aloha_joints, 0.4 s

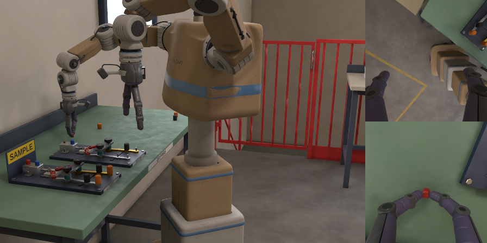R joints 92 49 -121 74 -62 8 53, 413 -453 899, 0 0 -100, 44 90 0, 11, tips 0 -14 146, 0 13 147. L joints 143 41 -127 118 -74 33 -112, 338 313 1153, 0 0 -100, 0 -100 0, 126, tips 0 75 146, 0 -74 147. Torso joints 591. Base. Camera 628 1453 1472, -34 -90 -27, -93 35 0
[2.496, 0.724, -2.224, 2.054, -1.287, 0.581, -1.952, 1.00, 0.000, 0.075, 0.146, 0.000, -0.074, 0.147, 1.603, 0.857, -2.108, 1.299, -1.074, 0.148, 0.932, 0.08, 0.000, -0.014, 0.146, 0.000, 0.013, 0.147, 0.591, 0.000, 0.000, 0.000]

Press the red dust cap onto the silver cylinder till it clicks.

[2.497, 0.723, -2.224, 2.051, -1.288, 0.584, -1.954, 1.00, 0.000, 0.075, 0.146, 0.000, -0.074, 0.147, 1.684, 0.690, -2.034, 1.371, -1.196, 0.156, 1.157, 0.00, 0.000, -0.009, 0.144, 0.000, 0.006, 0.145, 0.590, 0.000, 0.000, 0.000]
